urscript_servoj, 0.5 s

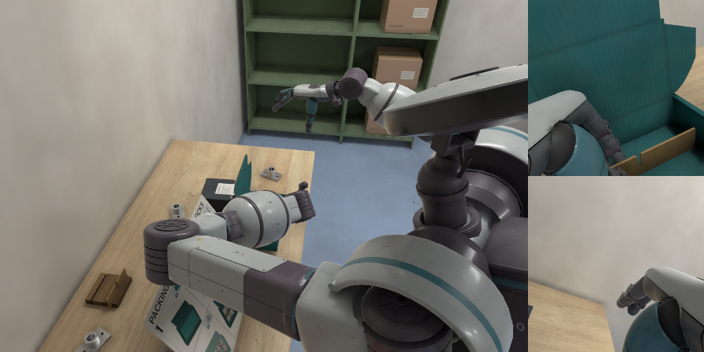R joints 31 62 4 107 65 -52 7, 720 -496 293, 37 15 -92, 91 13 39, 119, tips 21 -14 152, 30 130 154, 6 130 154. L joints 96 7 -111 102 26 -88 139, 637 -196 43, 24 -23 -94, -90 -42 -12, 1, tips 21 -45 153, 29 -67 154, 6 -65 154. Torso joints 502. Base. Camera 8 563 1018, 49 -62 -61, -79 -62 -1
servoj([0.5356, 1.0829, 0.0732, 1.8743, 1.1385, -0.9093, 0.1288]) # right
rq_move(0) # right
set_thumb([0.021, -0.014, 0.152]) # right
set_index([0.030, 0.130, 0.154]) # right
set_middle([0.006, 0.130, 0.154]) # right
servoj([1.6812, 0.1266, -1.9390, 1.7775, 0.4540, -1.5408, 2.4267]) # left
rq_move(253) # left
set_thumb([0.021, -0.045, 0.153]) # left
set_index([0.029, -0.067, 0.154]) # left
set_middle([0.006, -0.065, 0.154]) # left
set_torso([0.502])
set_base([0.000, 0.000, 0.0000])

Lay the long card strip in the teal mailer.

set_middle([0.006, 0.130, 0.155]) # right
rq_move(220) # left
set_thumb([0.021, -0.039, 0.153]) # left
set_index([0.029, -0.074, 0.154]) # left
set_middle([0.006, -0.076, 0.155]) # left
set_base([0.000, 0.000, 0.0003])
